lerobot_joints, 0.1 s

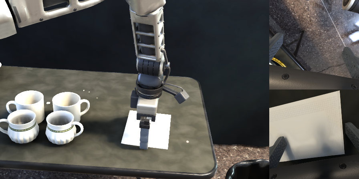R joints 46 111 -117 85 136 -25 -99, 54 -650 18, 4 -5 -100, -64 77 -6, 110. L joints 67 8 -88 114 69 -98 103, 277 -37 127, 0 0 -100, 0 100 0, 110. Torso joints 189. Camera -499 -69 616, 62 -59 -51, -67 -74 4
{"right_j1.pos": 45.5, "right_j2.pos": 110.6, "right_j3.pos": -117.4, "right_j4.pos": 84.6, "right_j5.pos": 136.1, "right_j6.pos": -24.5, "right_j7.pos": -99.2, "right_grip.pos": 100, "left_j1.pos": 67.4, "left_j2.pos": 8.4, "left_j3.pos": -88.0, "left_j4.pos": 113.5, "left_j5.pos": 68.8, "left_j6.pos": -97.5, "left_j7.pos": 103.4, "left_grip.pos": 100, "t1.pos": 188.9}

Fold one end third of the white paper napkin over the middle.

{"right_j1.pos": 46.5, "right_j2.pos": 109.7, "right_j3.pos": -118.8, "right_j4.pos": 83.7, "right_j5.pos": 136.8, "right_j6.pos": -24.3, "right_j7.pos": -99.8, "right_grip.pos": 100, "left_j1.pos": 67.4, "left_j2.pos": 8.3, "left_j3.pos": -88.0, "left_j4.pos": 113.4, "left_j5.pos": 68.8, "left_j6.pos": -97.5, "left_j7.pos": 103.4, "left_grip.pos": 100, "t1.pos": 189.0}
